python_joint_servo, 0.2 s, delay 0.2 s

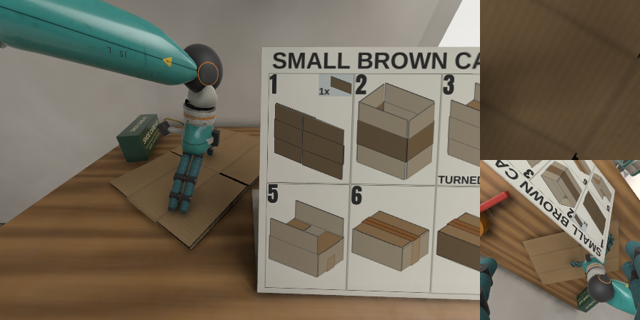R joints 116 74 -74 109 114 -90 -68, 421 -170 372, 15 12 -98, -66 75 -1, 126, tips 0 -75 146, 12 74 147, -12 74 147. L joints 86 29 -86 71 -100 79 52, 519 81 6, 4 16 -99, 98 -19 1, 126, tips 0 102 125, 12 -103 129, -12 -105 127. Torso joints 479. Base. Head -3 32. Camera 197 -5 255, 85 -4 -53, -5 -100 0
right.servo_j([2.020, 1.283, -1.284, 1.897, 1.992, -1.571, -1.191])
right.gripper.move(0.126)
right.move_thumb(0.000, -0.075, 0.146)
right.move_index(0.012, 0.074, 0.147)
right.move_middle(-0.012, 0.074, 0.147)
left.servo_j([1.503, 0.499, -1.509, 1.247, -1.754, 1.383, 0.902])
left.gripper.move(0.126)
left.move_thumb(0.000, 0.102, 0.125)
left.move_index(0.012, -0.103, 0.129)
left.move_middle(-0.012, -0.105, 0.127)
torso.move(0.479)
base.move(0.000, 0.000, 0.000)
head.move(-0.052, 0.558)

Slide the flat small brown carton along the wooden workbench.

right.servo_j([2.022, 1.282, -1.284, 1.896, 1.991, -1.572, -1.191])
left.servo_j([1.493, 0.530, -1.518, 1.311, -1.758, 1.392, 0.947])
left.move_thumb(0.000, 0.100, 0.127)
left.move_index(0.012, -0.103, 0.128)
left.move_middle(-0.012, -0.103, 0.127)
